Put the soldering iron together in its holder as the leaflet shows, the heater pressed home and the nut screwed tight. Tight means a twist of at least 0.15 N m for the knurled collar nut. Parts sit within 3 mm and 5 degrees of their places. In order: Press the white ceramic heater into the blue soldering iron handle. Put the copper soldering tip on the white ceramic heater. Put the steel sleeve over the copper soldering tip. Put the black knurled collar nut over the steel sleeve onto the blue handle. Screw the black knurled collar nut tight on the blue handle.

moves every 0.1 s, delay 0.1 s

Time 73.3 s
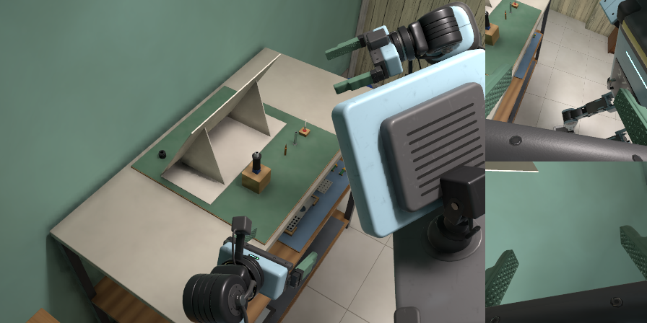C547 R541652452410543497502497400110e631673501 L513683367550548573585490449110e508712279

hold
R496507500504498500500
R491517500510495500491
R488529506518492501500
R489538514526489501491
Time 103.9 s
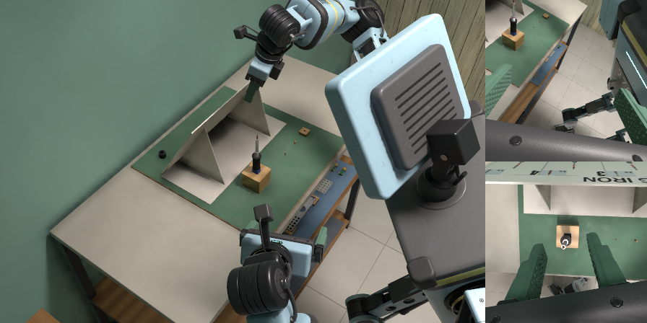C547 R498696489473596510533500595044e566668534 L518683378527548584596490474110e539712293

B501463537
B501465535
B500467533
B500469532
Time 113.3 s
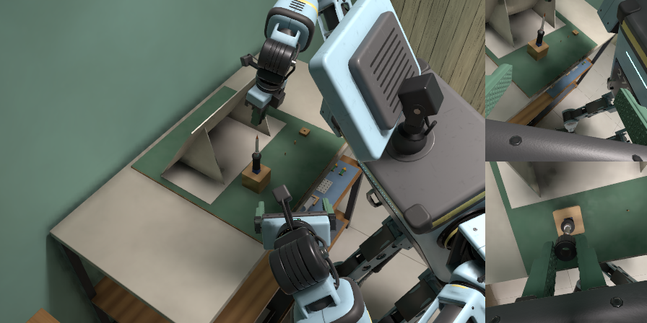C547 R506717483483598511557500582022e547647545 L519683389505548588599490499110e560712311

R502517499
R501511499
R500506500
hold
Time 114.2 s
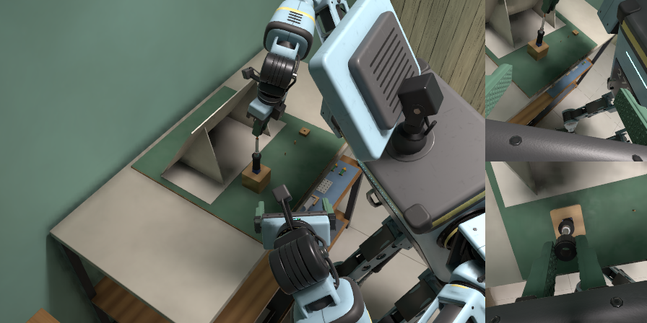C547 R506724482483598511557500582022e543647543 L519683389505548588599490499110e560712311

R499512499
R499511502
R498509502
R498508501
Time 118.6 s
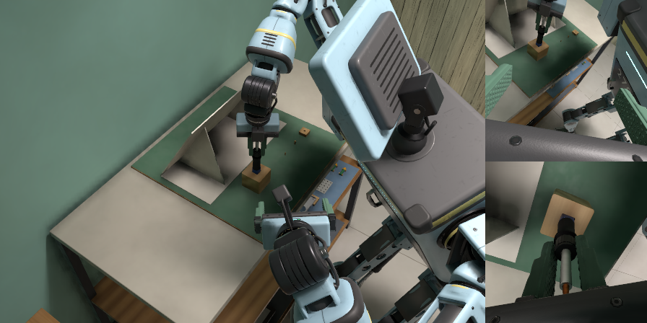C547 R506743481500600500598500481022e536647539 L519683389505548588599490499110e560712311

R501501500500549500500e499502502
R501501500500549500500e498503503
R500501500500548499500e499500500
R500501500499546499500e500501501
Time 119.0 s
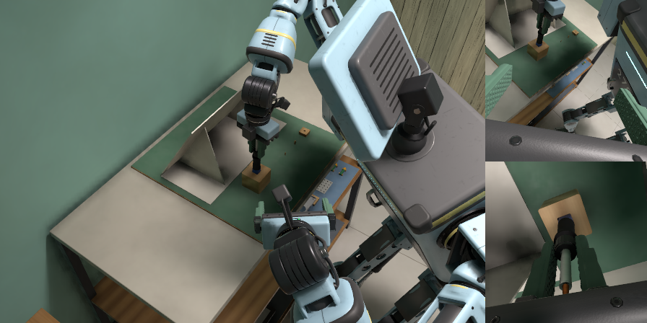C547 R506743482500600500559500419022e536647539 L519683389505548588599490499110e560712311

R501501500500542500500e497509508
R501501500500532500504e496509508
R500501500499503499500
R500501500499475499514
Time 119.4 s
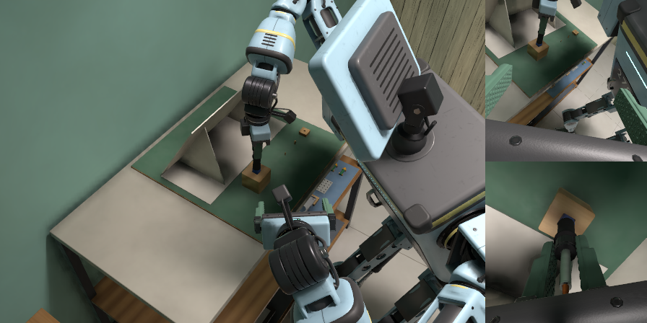C547 R506743482500600500511500401022e535650542 L519682389505548588599490499110e560712311

R500501500500459500509
R500500500500452500500
R500500500500450500500
R500500500500450500500
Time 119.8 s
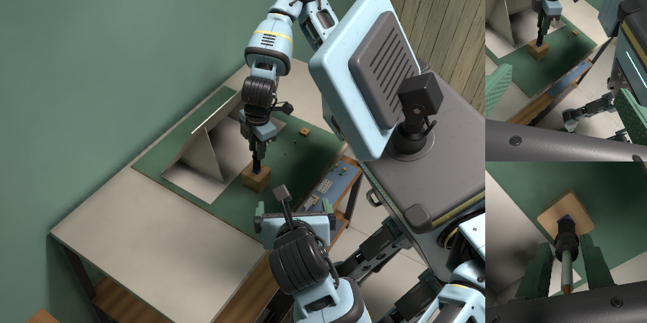C547 R506743482501600500568499426031e532658547 L519683389505548588599490499110e560712311

R500500500500450500500
R500500501500450500500
R500500501499450500500
R500500500499450500500
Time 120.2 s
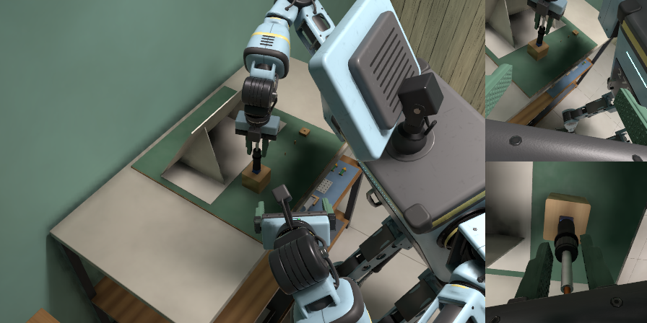C547 R506743482501600500600499495031e530665551 L519683389505548588599490499110e560712311

R499500500500450501500
R500500500500450501500
R501500500500450500500
R500500500500451500500
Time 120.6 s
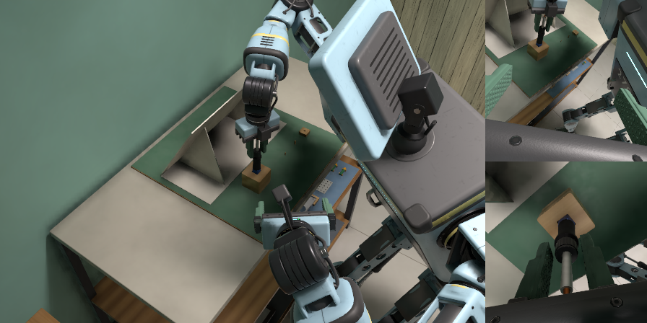C547 R506743482501600500575500566031e529670553 L519683389505548588599490499110e560712311

R499500500500451500500
R500500500500450500500
R500500500500450500500
R500500500500451500500
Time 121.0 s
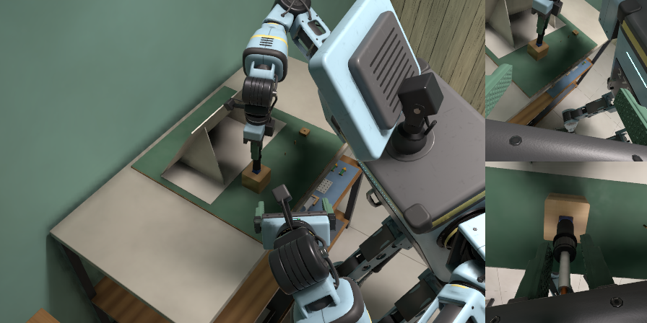C547 R506743482501600500509500600031e528674554 L519683389505548588599490499110e560712311

R500500500500456500500
R500500500500469500479
R500500500500498500500
R500500500500525500500
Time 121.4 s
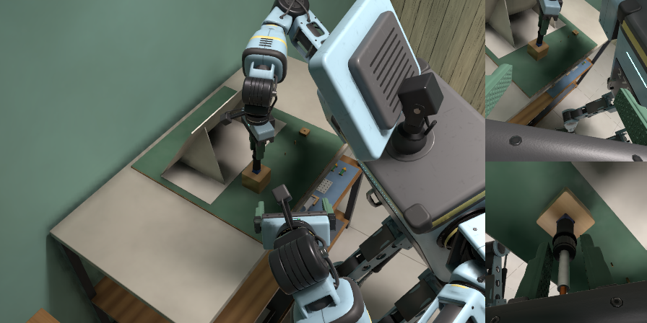C547 R506743482501600500457501590021e528675554 L519683389505548588599490499110e560712311

R500500500500541500500
R500500500500548500500
R500500500500550500500
R500500500500550500500
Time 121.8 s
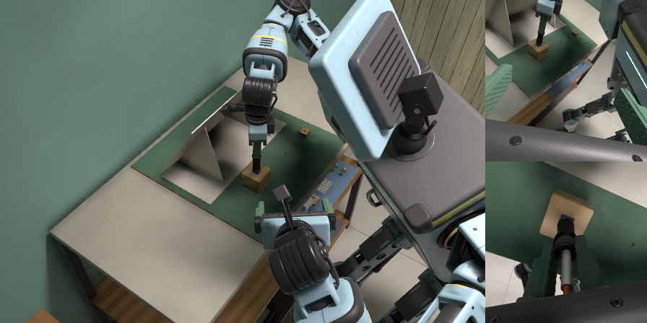C547 R506743482501600500519500598021e528672553 L519683389505548588599490499110e560712311

R500500500500550500500
R500500500500550500500
R500500500500550500500
R500500500501550500500
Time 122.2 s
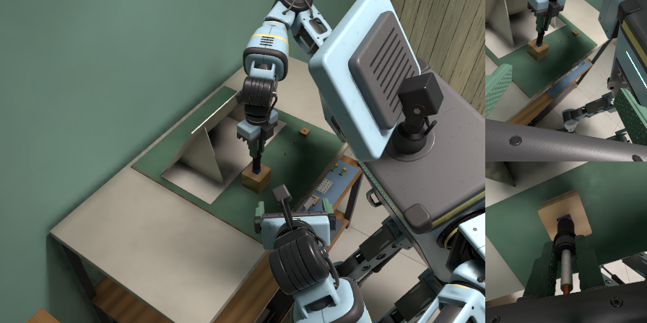C547 R506743482501600500582499557021e530668552 L519683389505548588599490499110e560712311

R500500500501550500500
R500500500500550500500
R500500500500550500500
R500500500500550500500
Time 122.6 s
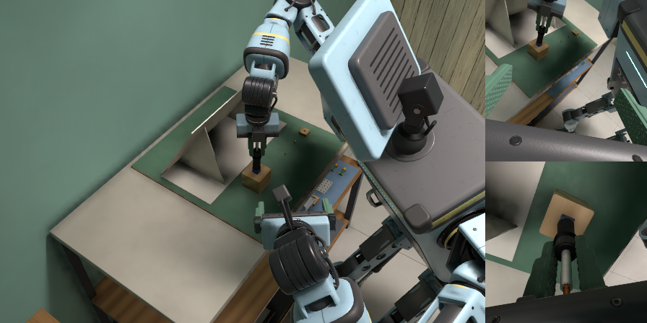C547 R506743481501600500599499485021e531662549 L519683389505548588599490499110e560712311

R500500500500550500500
R500501500500550500500
R500501500500550500500
R500501500500549499500
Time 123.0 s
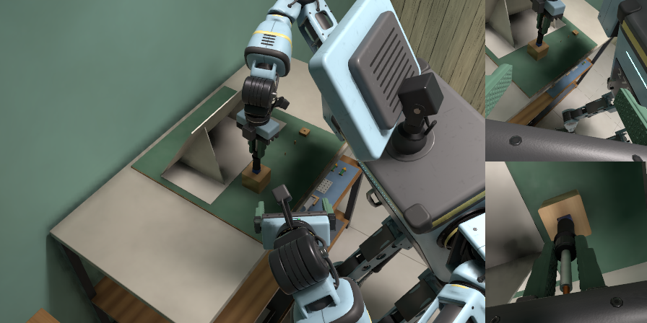C547 R506743481501600500560499420021e533655545 L519683389505548588599490499110e560712311

R500501500500543499500
R500501500500531500505
R500500500500503500500
R500500500500475500515
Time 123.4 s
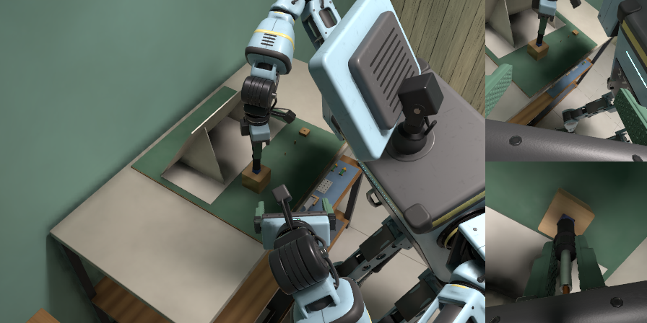C547 R506743482501600500511500401021e535651542 L519683389505548588599490499110e560712311

R500500500500459500510
R500500501500452500500
R500500500500450500500
R500500500500450500500
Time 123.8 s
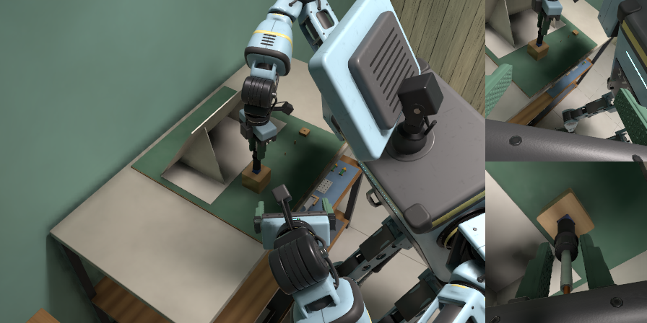C547 R506743482501600500568499426031e532658547 L519683389505548588599490499110e560712311

R500500500500450500500
R500500500500450500500
R500500500500450500500
R500500500500451500500
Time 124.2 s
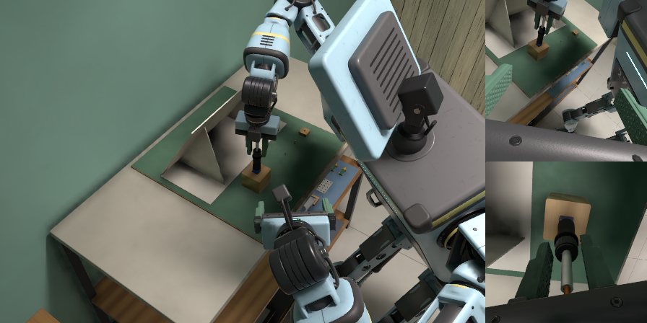C547 R506743481501600500600499495031e530665550 L519683389505548588599490499110e560712311

R500501501500450500500
R500500501500450500500
R500500500499450500500
R500500500499450500500
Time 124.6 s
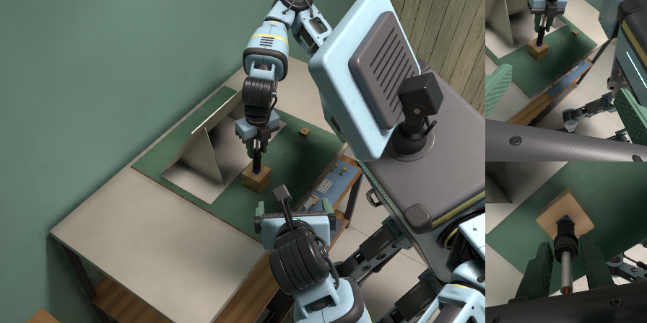C547 R506743482501600500576499565031e529670553 L519683389505548588599490499110e560712311

R500500500500450500500
R500500500500450501500
R500500499500450501500
R500501500500451500500
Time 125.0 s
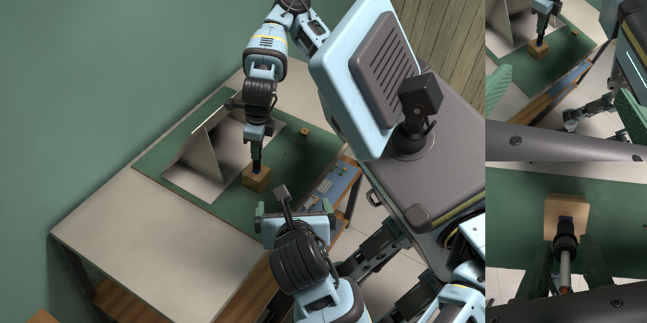C547 R506743481500600500509500600031e528674554 L519683389505548588599490499110e560712311

R500500500500457500500
R500500500500465500500
R500500500500480500500
hold
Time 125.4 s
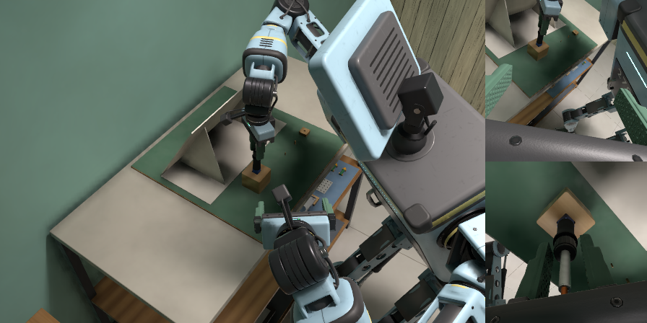C547 R506744481501600500452501587031e527676554 L519683389505548588599490499110e560712311

hold
R500500500500503500479
R500500500500516500500
R500500500500530500500
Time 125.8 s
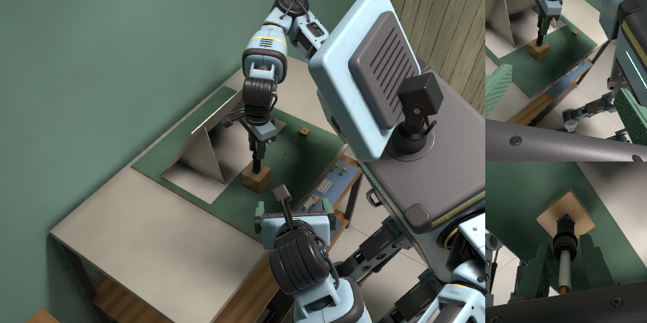C547 R506744481501600500454501589023e528675554 L519683389505548588599490499110e560712311

R500500500500541500500
R500500500500547499500
R500500500500549499500
R500500500500550500500
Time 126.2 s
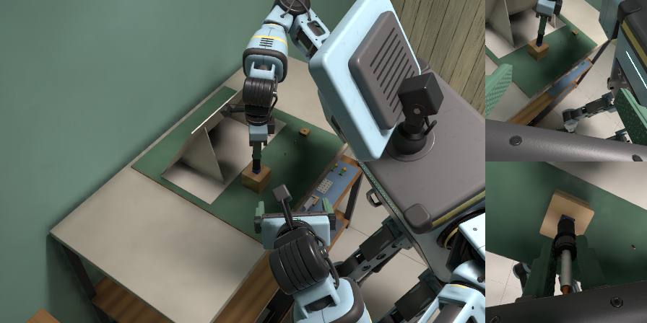C547 R506744481501600500517500599022e528672553 L519683389505548588599490499110e560712311

R500500500500551500500
R500500500500550499500
R500500500500550499500e502493497
R500500500500550500500
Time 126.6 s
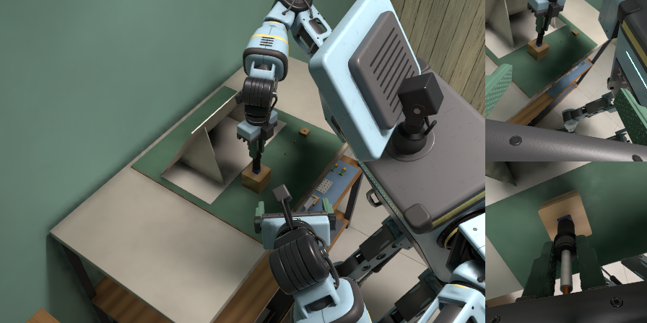C547 R506744482501600500581499559022e529668552 L519683389505548588599490499110e560712311

R500500500500550500500
R500500500500550500500
R500500500500550500500
R500500500500549500500
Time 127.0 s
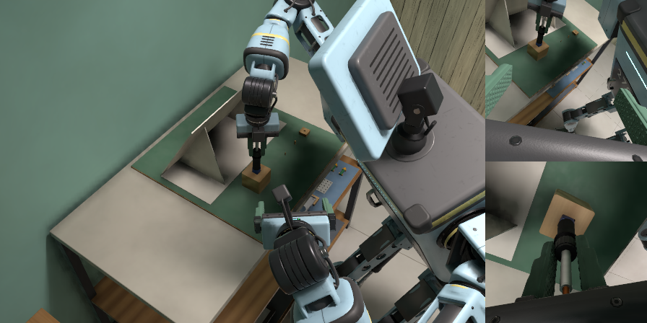C547 R506744482501600500599499486022e531663550 L519683389505548588599490499110e560712311

R500500500500550500500
R500500500500550500500
R500500500500550500500
R500500500500549500500
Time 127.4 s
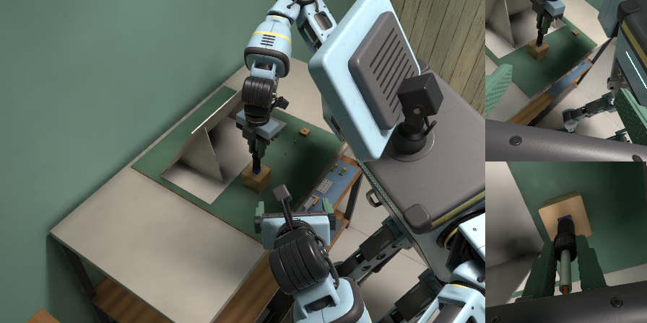C547 R506744482501600500562499421022e533657546 L519683389505548588599490499110e560712311

R500500500500544500500
R500500500500534500504
R500500500500506500500
R500500500500477500514
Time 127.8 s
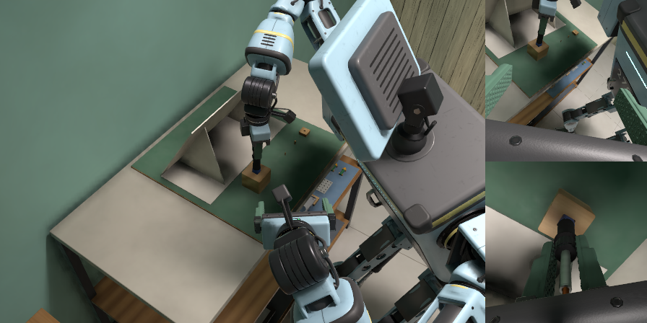C547 R506744482501600500510500401022e534652543 L519683389505548588599490499110e560712311

R500500500500460500509
R500500500500453500500
R500500500500450500500
R500501500500450500500
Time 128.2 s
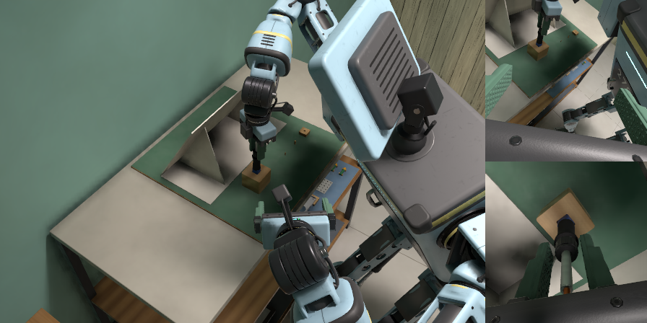C547 R506744481501600500566499425031e532659548 L519683389505548588599490499110e560712311

R500500500500450500500
R500500500500450500500
R500500500500450500500
R500500500500450500500
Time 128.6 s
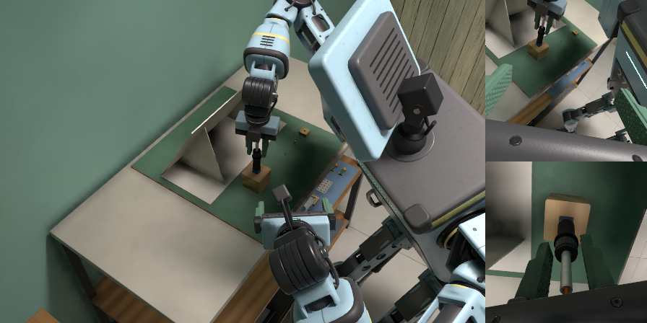C547 R506744481501600500600499492031e530666551 L519683389505548588599490499110e560712311

R500500500499450500500
R500500501499450500500
R500500501500450500500
R500500500500450500500
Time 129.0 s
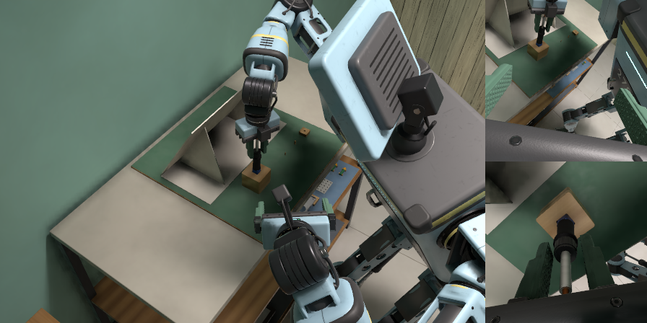C547 R506744482501600500577499564031e529671553 L519683389505548588599490499110e560712311

R500500499500450500500
R500501500500450501500
R500500500500450501500
R500500500500451500500
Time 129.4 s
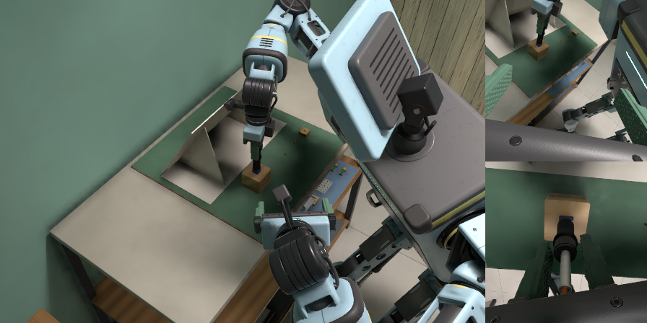C547 R506744482501600500511500599031e528674554 L519683389505548588599490499110e560712311

R500500500500456500500
R500500500500466500479
R500500500500495500500
R500500500500523500500
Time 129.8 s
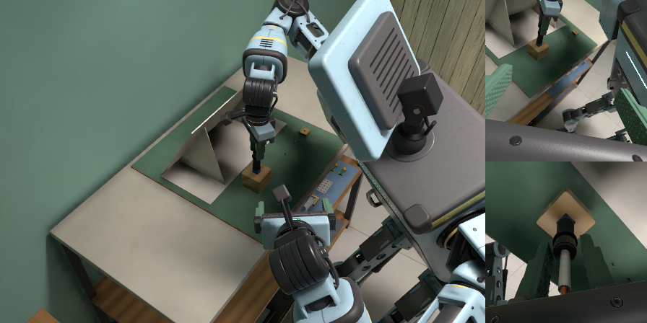C547 R506744481501600500456500590022e527676554 L519683389505548588599490499110e560712311

R500500500500540500500
R500500500500548499500
R500500500500550499500
R500500500500550500500
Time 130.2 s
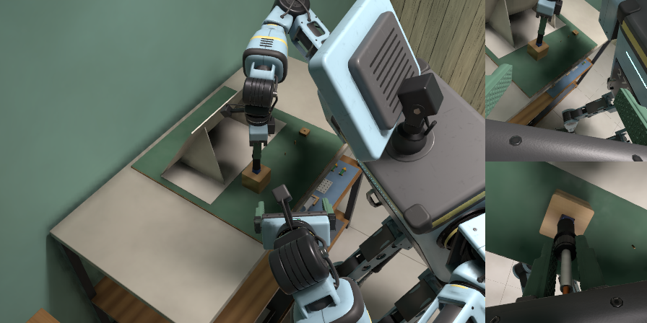C547 R506744481501600500517500599021e528673553 L519683389505548588599490499110e560712311

R500500500500550500500
R500500500500550500500
R500501500500550500500
R500501500500550500500
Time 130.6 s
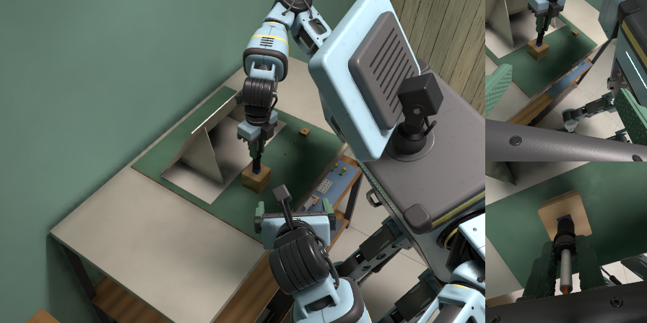C547 R506744481501600500581500559021e529669552 L519683389505548588599490499110e560712311

R500501501500550500500
R500501501500550499500
R500501500501550499500
R500501500501550500500
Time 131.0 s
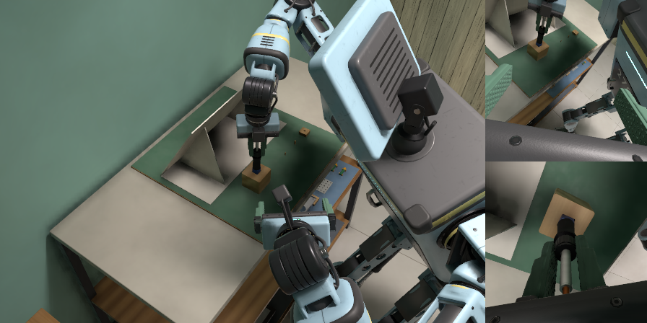C547 R506744481501600500599499486021e531663550 L519683389505548588599490499110e560712311

R500501500500550500500
R500501501500550500500
R500501500500550500500
R500501500500549499500
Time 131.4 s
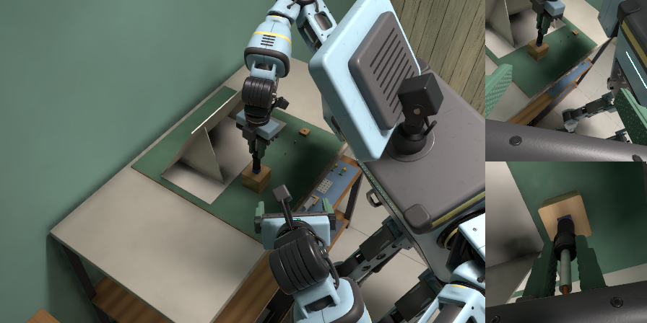C547 R506744481501600500562499421021e533656546 L519683389505548588599490499110e560712311

R500501500500544499500
R500501500500534500504
R501501500500506500500
R500501500500477500515
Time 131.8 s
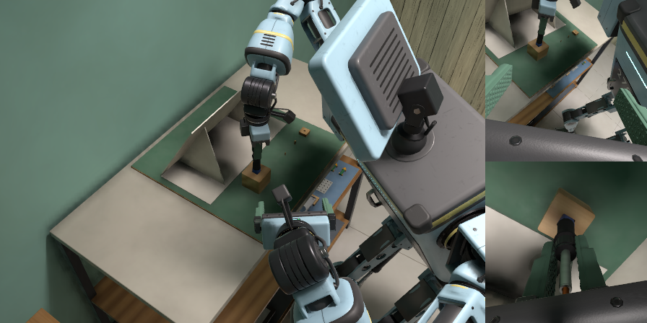C547 R506744482501600500511500401021e534652543 L519683389505548588599490499110e560712311

R500501500500460500510
R500500500500452500500
R500499500500450500500
R500500500500450500500
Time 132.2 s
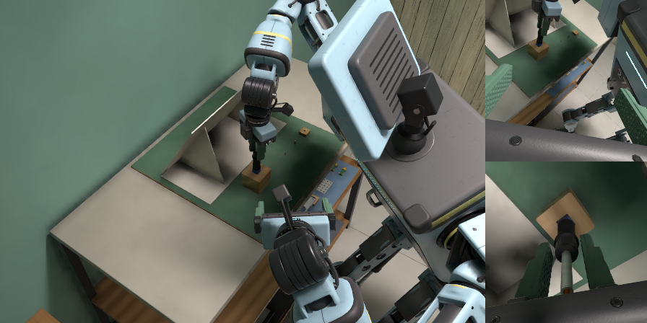C547 R506744482501600500567499425031e532659547 L519683389505548588599490499110e560712311

R500500500500450500500
R500500500500450500500
R500500500500450500500
R500500501500450500500
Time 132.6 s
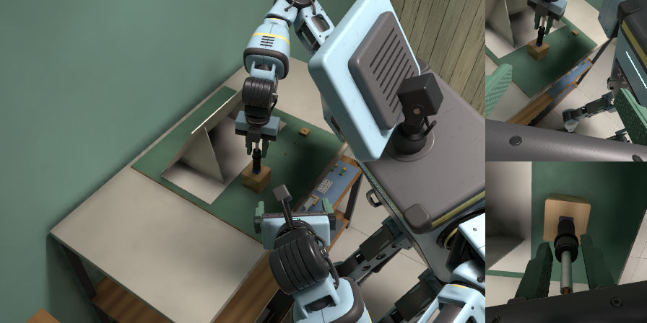C547 R506744481501600500600499492031e530666551 L519683389505548588599490499110e560712311

R500500500499450500500
R500500500500450500500
R500500500500450500500
R500500500500450500500
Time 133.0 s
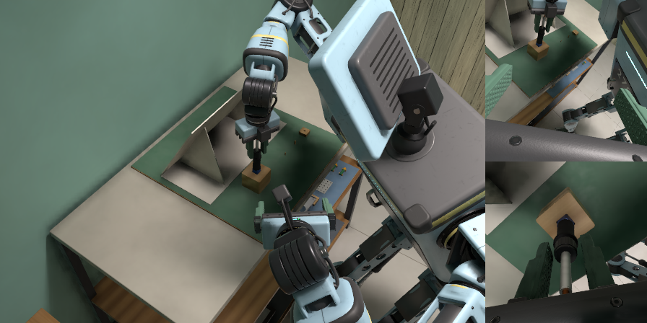C547 R506744482501600500577499564031e529671553 L519683389505548588599490499110e560712311

R500500500500451500500
R500500500500450500500
R500500500499449500500
R500501500500451500500
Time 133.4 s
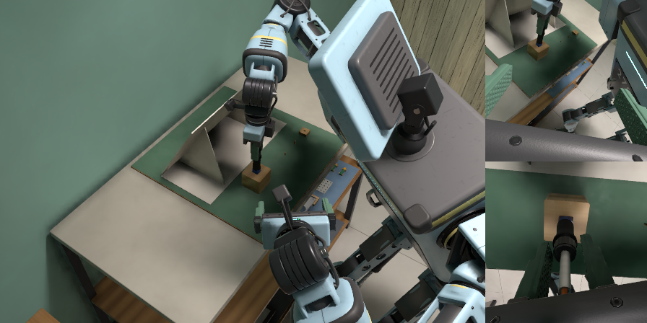C547 R506744481501600500511500599031e528674554 L519683389505548588599490499110e560712311

R500500500500456501500
R500500500500464500500
R500500500500479500500
hold
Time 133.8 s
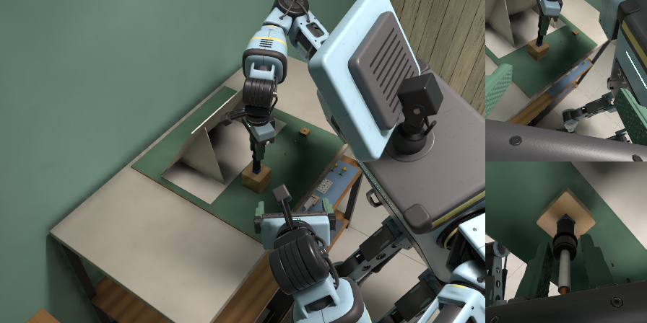C547 R506744481501600500452500588031e527676554 L519683389505548588599490499110e560712311

hold
hold
R500500500500516500478
R500500500500532500500
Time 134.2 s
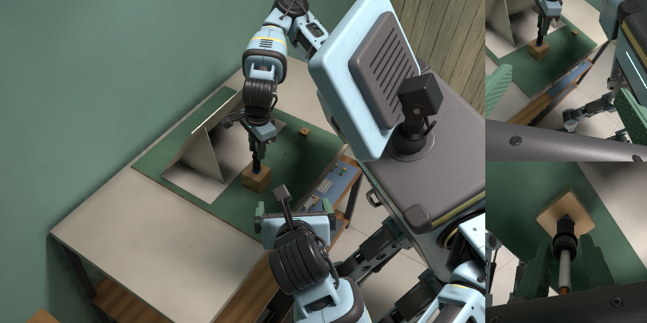C547 R506744481501600500453500588031e527676554 L519683389505548588599490499110e560712311

R500500500500542500500
R500500500500547500500
R500500500500549499500
R500500500500550500500
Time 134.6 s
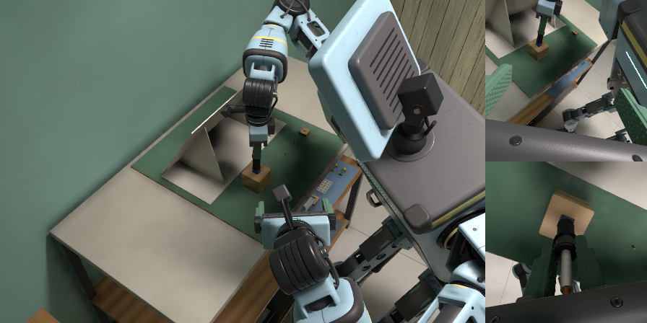C547 R506744482501600500517500599021e528673553 L519683389505548588599490499110e560712311

R500500500500550500500e501496498
R500500500500550500500
R500500500500551500500
R500500500500550500500
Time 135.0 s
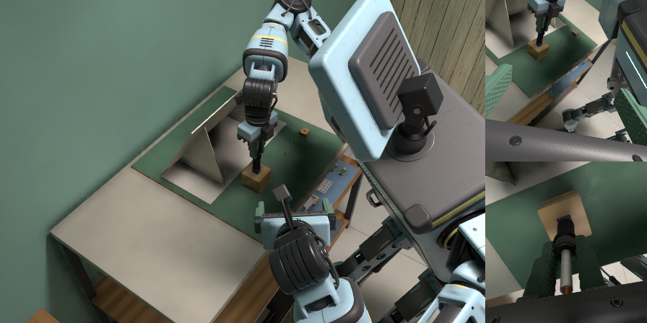C547 R506744481501600500581499559021e529670552 L519683389505548588599490499110e560712311

R500500500500550500500
R500500500500550500500
R500500500500550500500
R500500500500550500500
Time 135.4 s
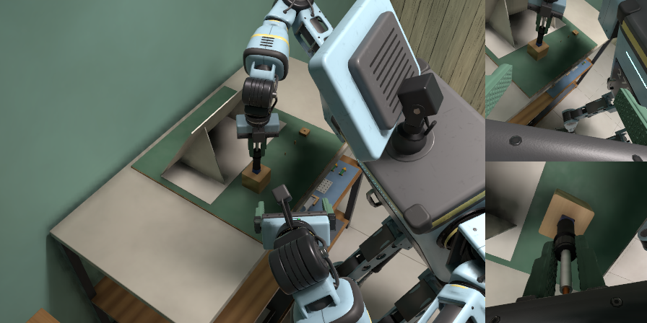C547 R506744481501600500599499487021e530665550 L519683389505548588599490499110e560712311

R500500500501550500500
R500500500501550500500
R500500500500550500500
R500500501500549500500
